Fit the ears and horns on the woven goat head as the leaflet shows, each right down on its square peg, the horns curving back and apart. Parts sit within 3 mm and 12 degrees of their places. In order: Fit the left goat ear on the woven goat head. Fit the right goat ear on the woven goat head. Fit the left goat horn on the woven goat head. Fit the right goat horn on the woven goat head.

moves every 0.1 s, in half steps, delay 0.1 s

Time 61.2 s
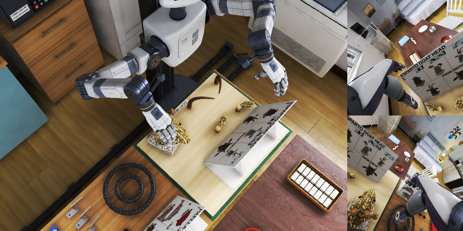C565 R483815381500600500573500432096t515488623i521606624m504606625r487607622l472604602e405814427 L588813427500600500427500568096t515512623i521394624m504394625r487393622l472396602e590799518

hold
R500496500 L500496500
R500486500e500486500 L500486500e500486500
R500472500e500472500 L500472500e502472500
R500460500e500460500 L500460500e500460500
R500450500e502452502 L500450502e496454500
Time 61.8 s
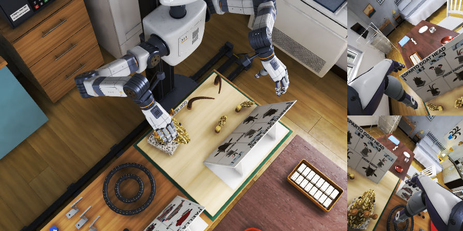C565 R483810381500600500573500432096t515488623i521606624m504606625r487607622l472604602e405811427 L588808427500600500427500568096t515512623i521394624m504394625r487393622l472396602e590796518

R500448500e502450504 L500448500e494454499
R500454500e500454502 L500452500e496456498
R500460500e500460500 L500458500e500460500
R500464500e500464498 L500464500e502462502
R500462500e500462500 L500464500e502462500
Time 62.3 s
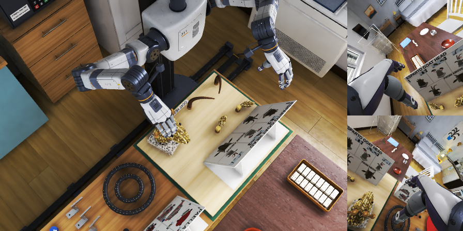C565 R483798381500600500573500432096t515488623i521606624m504606625r487607622l472604602e406799428 L588795428500600500427500568096t515512623i521394624m504394625r487393622l472396602e589784518

R500460500e500460500 L500460500e500460500
R500460500e500460500 L500460500e500460500
R500462500e500462500 L500464500e502462500
R500462500e500460500 L500462500e500460500
R500460500e500460500 L500460500e500460500
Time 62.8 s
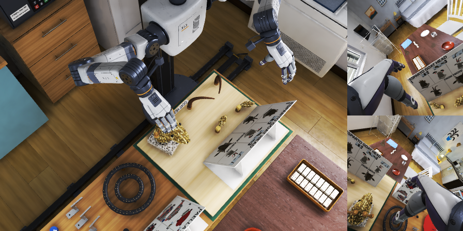C565 R483787381500600500573500432096t515488623i521606624m504606625r487607622l472604602e406788428 L588785428500600500427500568096t515512623i521394624m504394625r487393622l472396602e589773518

R500462500e500464498 L500462500e500462500
R500470500e498470496 L500470500e504464502
R500482500e496480496 L500482500e506474501
hold
hold
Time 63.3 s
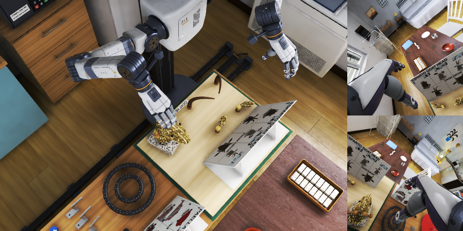C565 R483780381500600500573500432096t515488623i521606624m504606625r487607622l472604602e405780427 L588778428500600500427500568096t515512623i521394624m504394625r487393622l472396602e590764518

hold
hold
L500498500
L500498500 B500500498
B500498490
B500496478
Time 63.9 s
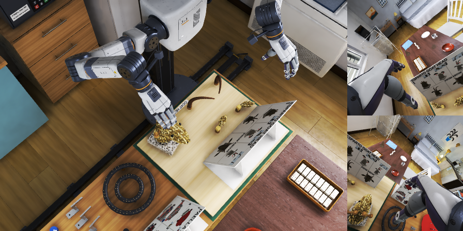C565 R483780381500600500573500432096t515488623i521606624m504606625r487607622l472604602e405780427 L588778427500600500427500568096t515512623i521394624m504394625r487393622l472396602e590764518

B500493465
B500491454
B501489445
B502488437
B502486431
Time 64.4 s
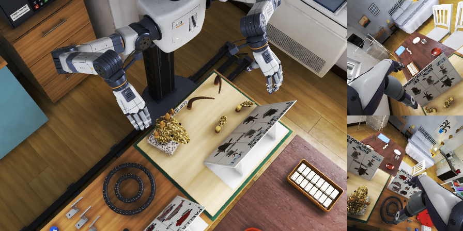C565 R458780380500600500563500422096t515488623i521606624m504606625r487607622l472604602e388780437 L568778411500600500438500578096t515512623i521394624m504394625r487393622l472396602e583764500

B502485426
B503485424
B505486425
B506487425
B505488430
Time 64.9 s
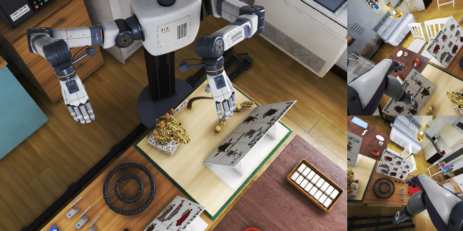C565 R410780388500600500539500408096t515488623i521606624m504606625r487607622l472604602e359780462 L525777387500600500462500592096t515512623i521394624m504394625r487393622l472396602e564764468

B505489437
B506490443
B505492453
B504495464
B503497475
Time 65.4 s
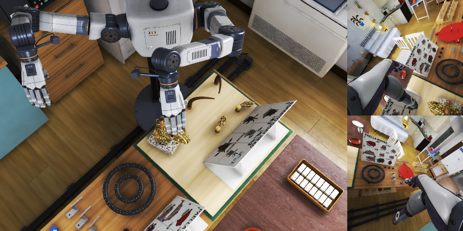C565 R375780402500600500516500401096t515488623i521606624m504606625r487607622l472604602e342780486 L486778375500600500484500599096t515512623i521394624m504394625r487393622l472396602e543764445

B501498488
hold
hold
hold
hold
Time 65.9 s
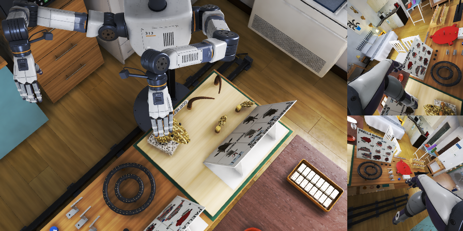C565 R369780406500600500512500401096t515488623i521606624m504606625r487607622l472604602e339779492 L479777374500600500488500599096t515512623i521394624m504394625r487393622l472396602e539764441

hold
hold
hold
hold
hold
Lm500502500
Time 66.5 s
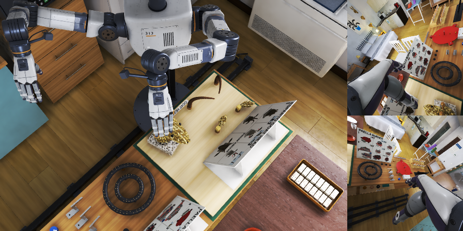C565 R369780406500600500512500401096t515488623i521606624m504606625r487607622l472604602e339779492 L479778373500600500489500599096t515512623i521394624m504394625r487393622l472396602e539764441

Li498500500m500519499r500511501l500502501
Li496500500m500544485r500542494l502524507
Li495500500m502555462r502563467l506554496
Lm502541456r503551448l507561468
Li498500500m502518469l505539455
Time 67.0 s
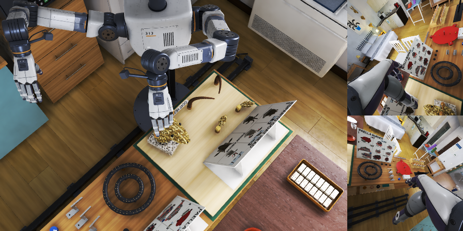C565 R369780406500600500512500401096t515488623i521606624m504606625r487607622l472604602e339779492 L479778373500600500488500599081t515512623i517394624m504439609r488437614l474423609e539764441

Ll501511465
Lm500501494l500499484
Lt500499500i500501500m500500495r500499495l500499494
L509510505500498500500t500488501i500511501l501500497
L522528514500494498500t500486501i500512501
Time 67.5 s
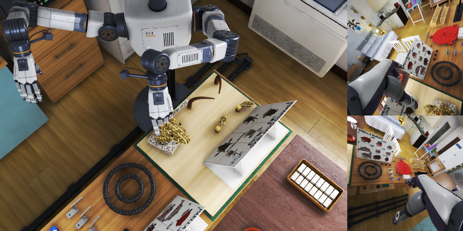C565 R369780406500600500512500401096t515488623i521606624m504606625r487607622l472604602e339779492 L479778374500600500488500599070t515511623i516396624m506456575r490460568l478461561e539764441

L535546522500490498500t500485501i500515501r500500499
L543560527502488498500t500487500i500514500
L548574531502486496500t500487500i500513500
L550582532502484496500t500487500i500512500
L552586534504484496500t500488500i500510500
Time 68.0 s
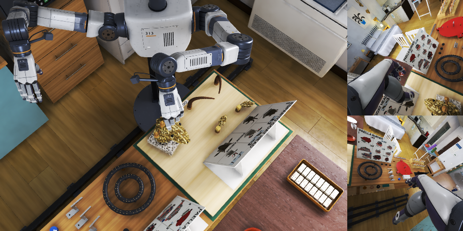C565 R369780406500600500512500401096t515488623i521606624m504606625r487607622l472604602e339779492 L489793380503600500478500598036t515488624i516419625m506456574r490460566l479461560e552768441

L554586534504486496500t500496500i500505500r500500499l500500499
L554588534502486496500t501484497i501517497m500500497r500500497l500500498
L554590532502488496500t500498500i500502500m500500501r499500500l500500499
L554590532504488496500t501489498i501512498m500500499r500500499
L554586532504488496500t499505501i499493501m500500502r500500501l500500501
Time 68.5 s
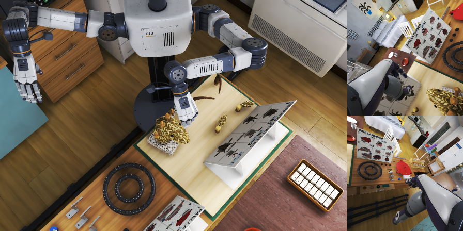C565 R369780406500600500512500401096t515488623i521606624m504606625r487607622l472604602e339780492 L504817389506600502466500594015t516475624i516433625m506457573r490460565l479461559e568778443

L552586532504488496500i499495501r500500501
L552586532502488498500
L554588534502488498500
L555588536502488496500
L553588536504488496500
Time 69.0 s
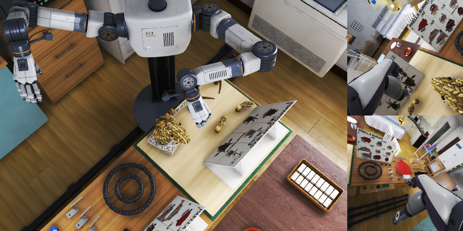C565 R369780406500600500512500401096t515488623i521606624m504606625r487607622l472604602e339780492 L518840398508600504455500589021t515478624i515428626m506457574r490460566l479461559e581789447

L548590535504488498500
L548590533502486498500
L550586530502486496500
L552586530502486496500
L552588528504486496500
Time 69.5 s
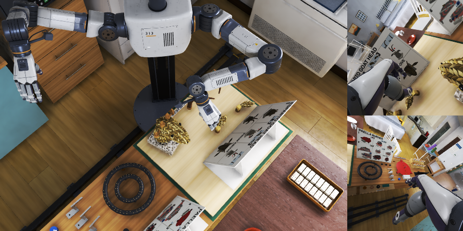C565 R369780406500600500512500401096t515488623i521606624m504606625r487607622l472604602e339779492 L531862407510599507446500584021t515478624i515428626m506457574r490460566l479461559e590800452

L547584527504484496500
L539574524502484496500
L530564519502488498500
L524556515502492498500
L515536510
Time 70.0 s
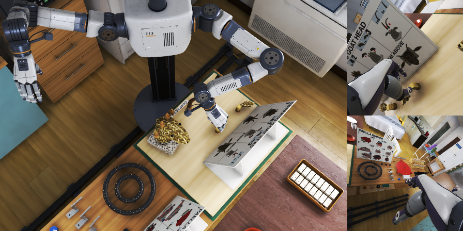C565 R369780406500600500512500401096t515488623i521606624m504606625r487607622l472604602e339779492 L543884414512599511435500576021t515478624i515428626m506457574r490460566l479461559e595811456

L506514503500498500500
L500502500
hold
hold
L502508502
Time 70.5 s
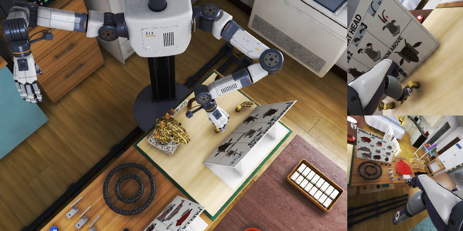C565 R369780406500600500512500401096t515488623i521606624m504606625r487607622l472604602e339779492 L544888415512599512433500575021t515478624i515428626m506457574r490460566l479461559e595814457

L505522507
L507532509
L507534507
L504528504
L502522504
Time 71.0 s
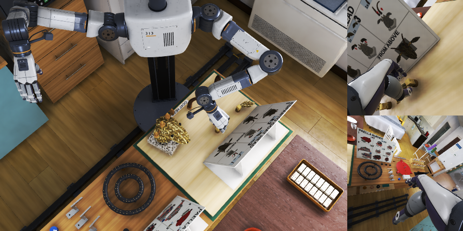C565 R369780406500600500512500401096t515488623i521606624m504606625r487607622l472604602e339779492 L546894416512599512433500575021t515478624i515428626m506457574r490460566l479461559e595816458

L500514502500498498500
hold
L500500500500500500500
Lt500499500i500502500
Lt500495500i500506500
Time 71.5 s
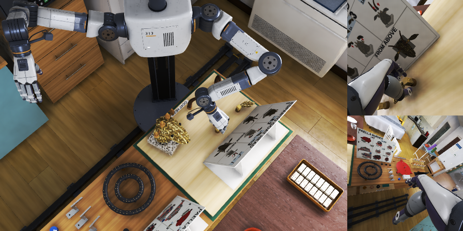C565 R369780406500600500512500401096t515488623i521606624m504606625r487607622l472604602e339779492 L546897417513598512433500574021t515478624i515428626m506457574r490460566l479461559e595818457

hold
Lt500496500i500506500
Lt500496500i500506500
Li500506500
Lt500496500i500506500
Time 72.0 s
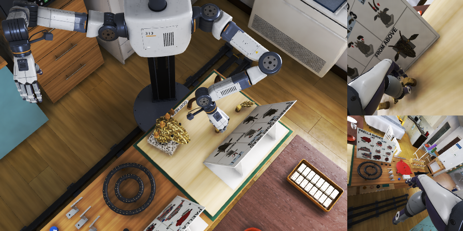C565 R369780406500600500512500401096t515488623i521606624m504606625r487607622l472604602e339779492 L546897417513598512433500574011t515472624i516436626m506457574r490460566l479461559e595818457

Lt500496500i500506500
Lt500496500i500501499
Lt500496500i500501499
Lt500495499i501509498m500500499
Lt501487495i503519494m500500497r500500497l500499498
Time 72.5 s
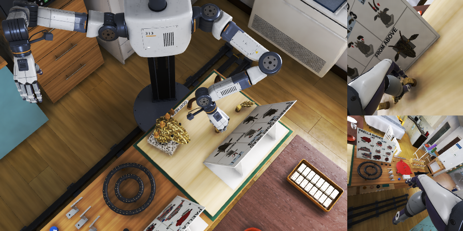C565 R369780406500600500512500401096t515488623i521606624m504606625r487607622l472604602e339779492 L546897417513598512433500574006t515468625i515439626m506456575r490460566l479461559e595818458

Lt502478491i505527489l501500497
Lt502477491i505527488m500500497r500500497l501500497
Li505527488m500500497r500500497l501499498
Lm500500497r500500497l501499498
Lm500500497r500500497l500500498
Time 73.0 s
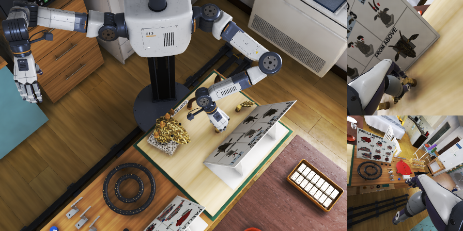C565 R369780406500600500512500401096t515488623i521606624m504606625r487607622l472604602e339779492 L546897417513598511433500574004t515467624i516442626m506456571r490460562l479461556e595818458

Lm500500497r500500497l500500498
L498494502
L498484502t503477491m500500497r500499497l500499498
L498472500
L498464500m500500497l500499498
L498456500500498500500
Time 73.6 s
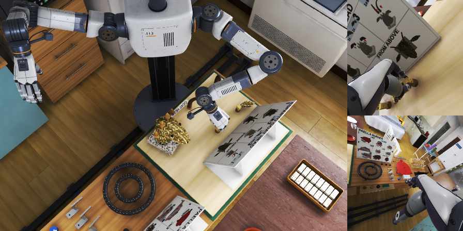C565 R369780406500600500512500401096t515488623i521606624m504606625r487607622l472604602e339779492 L546894417513598512433500574004t516467624i516442626m506456565r490459557l478459553e595817458

L498450500502496500500m500499498r500499499l500499499
L496448498502486500500e497470492
L490452497500474500500
L485458496500464500500t503476491r499498499e474476469
L485464496502462500500e466462466
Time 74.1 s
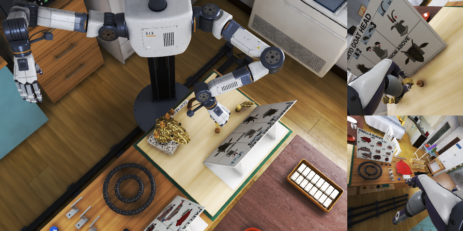C565 R369780406500600500512500401096t515488623i521606624m504606625r487607622l472604602e339779492 L545881417511598513425500567004t515468624i516442626m506455563r490458556l478458551e595810456

L486464498502462498500e464448466
L484462498502462498500e460444468
L484460498502462500500e461444474
L483458496502462500500e463438480
L483462494502464500500e460438483
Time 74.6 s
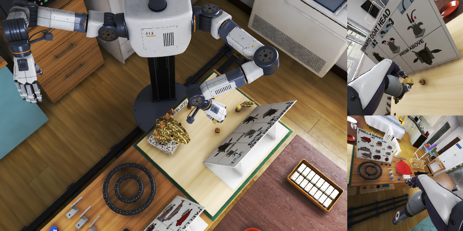C565 R369780406500600500512500401096t515488623i521606624m504606625r487607622l472604602e339779492 L541872416507598517408500540004t515468624i516442626m506455563r490457556l478458551e585797448

L483460492502462500500e456438485
L481460492502462500500e456440489
L477462493502462500500e457446491
L477462491502462500500e461456493
L479462490500464500500e463462494
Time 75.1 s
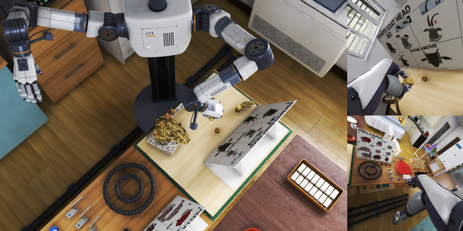C565 R369780406500600500512500401096t515488623i521606624m504606625r487607622l472604602e339779492 L535860414500598519400500501004t515468624i516442626m506455563r490457556l478458551e574781445

L479464490500462500500e469472496
L475466491502462500500
L473468489502462500500
L474470487500464500500
L474470487500462502500
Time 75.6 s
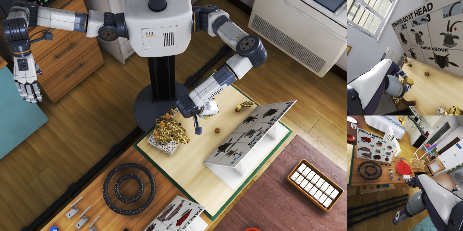C565 R369780406500600500512500401096t515488623i521606624m504606625r487607622l472604602e339779492 L528851412494598519406500467004t515468624i516442626m506455563r490457556l478458551e566775443

L473470489502462502500
L470472487502462500500
L470476485500462500500
L468478486500462502500
L470482485502464502500
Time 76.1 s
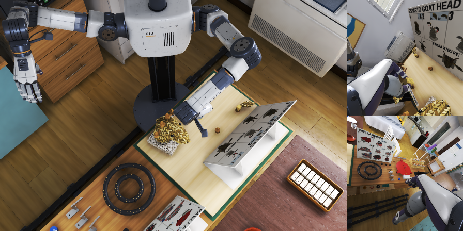C565 R369780406500600500512500401096t515488623i521606624m504606625r487607622l472604602e339779492 L520843408487598516423500436004t515468624i516442626m506455563r490457556l478458551e560775440

L470484485502464502500t504476491i504525489e477498493
L470484485500462500500
L468486486500460500500
L468490488500462502500
L468492488500462502500
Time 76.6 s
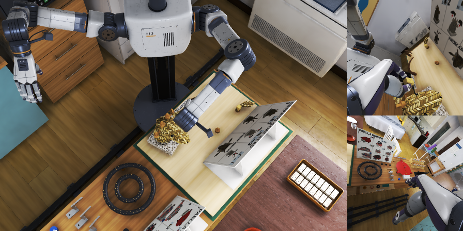C565 R369780406500600500512500401096t515488623i521606624m504606625r487607622l472604602e339779492 L512838404482598511450501413004t516468624i517442626m506455563r490457556l478458551e555775438

L468492488500462502500
L469496490500462502500
L467498490500464500500
L467498490500464500500
L467498490498462502500
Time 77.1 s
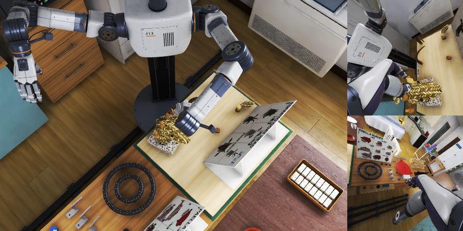C565 R369780406500600500512500401096t515488623i521606624m504606625r487607622l472604602e339779492 L503837400479598504484501401004t516468624i517442626m506455563r490457556l478458551e553777437

L469500490498462502500
L469504490500462502500
L467508492500462502500
L467508492500462502500
L467508494498462502500
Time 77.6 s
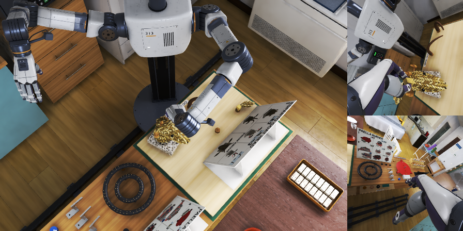C565 R369780406500600500512500401096t515488623i521606624m504606625r487607622l472604602e339779492 L494838397478597496519500402004t516468624i517442626m506455563r490457556l478458551e553777437

L469510494498462502500
L469510496500462502500
L471510495500462502500
L471510495498462502500
L471512495498462502500
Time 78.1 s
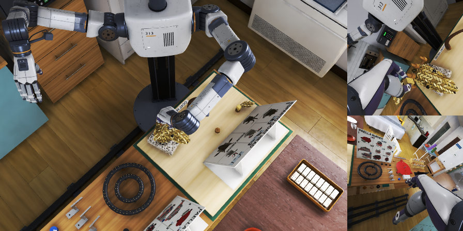C565 R369780406500600500512500401096t515488623i521606624m504606625r487607622l472604602e339779492 L486840396480597488552501415004t516468624i517442626m506455563r490457556l478458551e555777438

L473512497498462500500
L473514497498462500500
L472516499498464502500
L470518500500466502500
L472522499500474502500
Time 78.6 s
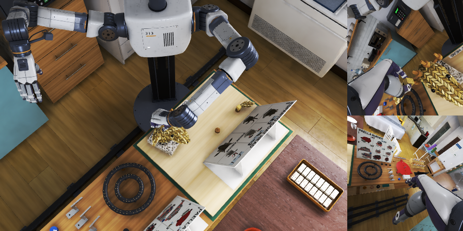C565 R369780406500600500512500401096t515488623i521606624m504606625r487607622l472604602e339779492 L478844394485597481579500438004t516468624i517442626m506455563r490457556l478458551e557774440

L476526499498484500500
L486522500
L496510500500498500500
hold
hold
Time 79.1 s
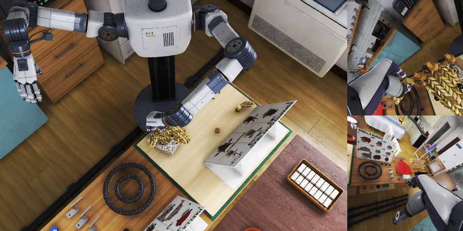C565 R369780406500600500512500401096t515488623i521606624m504606625r487607622l472604602e339779492 L473849394488597479586500449004t516468624i517442626m506455563r490457556l478458551e555774439

L500498500500500502500
L500498500501500506500
L500500498501500508500
L500502498
L500502500
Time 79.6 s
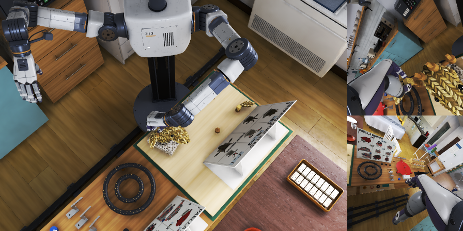C565 R369780406500600500512500401096t515488623i521606624m504606625r487607622l472604602e339779492 L473849394484597479586503450004t516468624i517442626m506455563r490457556l478458551e557775439

L500502500
L500504500
L500504500
L500504500
L500504500
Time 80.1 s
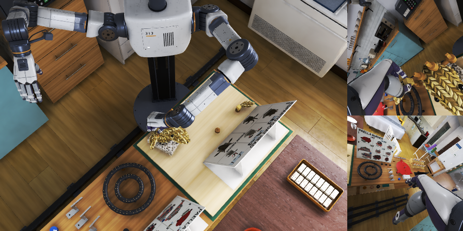C565 R369780406500600500512500401096t515488623i521606624m504606625r487607622l472604602e339779492 L473850394484596479586504450004t516468624i517442626m506455563r490457556l478458551e557776439

L500504500
hold
L498504500
L500510500
L500514500
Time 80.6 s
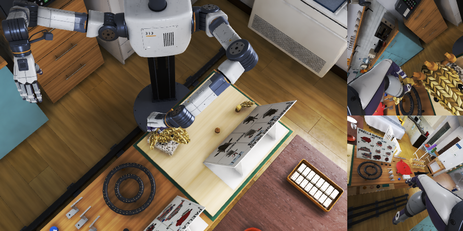C565 R369780406500600500512500401096t515488623i521606624m504606625r487607622l472604602e339779492 L473850394484596479586504450004t516468624i517442626m506455563r490457556l478458551e557776439

L500512500
L500510500
L500512500
L500512500
L500508500
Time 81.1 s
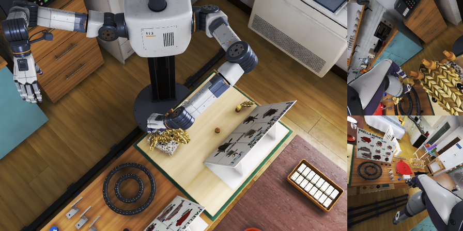C565 R369780406500600500512500401096t515488623i521606624m504606625r487607622l472604602e339779492 L473854394484596479586504450004t516468624i517442626m506455563r490457556l478458551e557778438

L500506502
L500506502
hold
L500504502
L500504502
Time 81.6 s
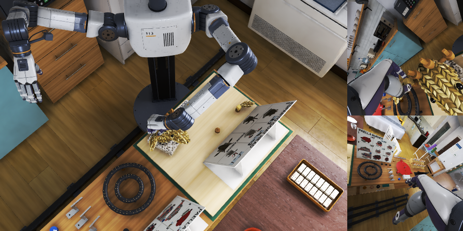C565 R369780406500600500512500401096t515488623i521606624m504606625r487607622l472604602e339779492 L473856394484596479586504450004t516468624i517442626m506455563r490457556l478458551e557779437

L500506500
L500506500
L500506502
L500508502
L500510502
L500500500
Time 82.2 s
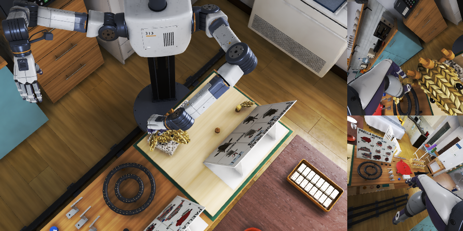C565 R369780406500600500512500401096t515488623i521606624m504606625r487607622l472604602e339779492 L473856394483596479586504450004t516468624i516442626m506455563r490457556l478458551e557779437

hold
hold
hold
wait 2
Lt503478492i503522491
L500502502t501490497i501510496
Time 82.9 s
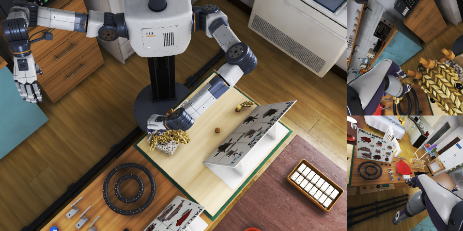C565 R369780406500600500512500401096t515488623i521606624m504606625r487607622l472604602e339779492 L473856394484596479586504450004t516468624i516442626m506455563r490457556l478458551e557779437

Lt500501500i499500500
Lt500503500i497497500
Lt501504500i499495500
Lt501508500i499488499m500500502r500501502l500501501
Li499491499m500500504r500502506l501502505
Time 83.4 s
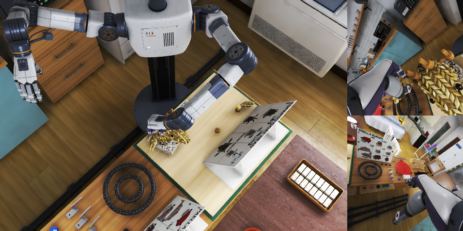C565 R369780406500600500512500401096t515488623i521606624m504606625r487607622l472604602e339779492 L473856394484596479586504450008t515471624i517440626m506455563r490457556l478458551e557779437

Lt500502500m500501505r500501504l500501503
Lt499499500i499499500m500500506r501503504l501501505
Lm500500506r501502504l501501504
Lm500501505
Li500501500m500501504r500500502l500501502
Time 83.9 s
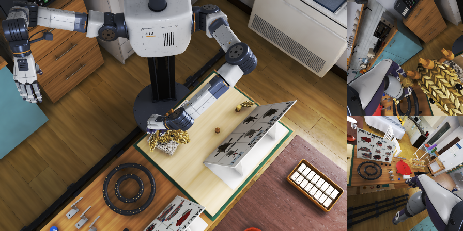C565 R369780406500600500512500401096t515488623i521606624m504606625r487607622l472604602e339779492 L473856394484596479586504450018t515476624i515430625m506456570r490460562l479460557e557779437

Lm500500502r499500502
Lm500500501l500500501
L502488502
L505472505r500499501
L507456511
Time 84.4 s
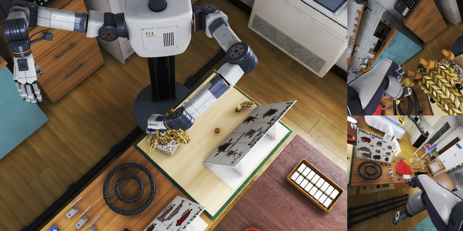C565 R369780406500600500512500401096t515488623i521606624m504606625r487607622l472604602e339779492 L473854394484596479586504450017t515476624i515431625m506457574r490461565l478461559e557779438

L510448513
L528442515
L555442520t500503500i500497500
L579456523
L596480525
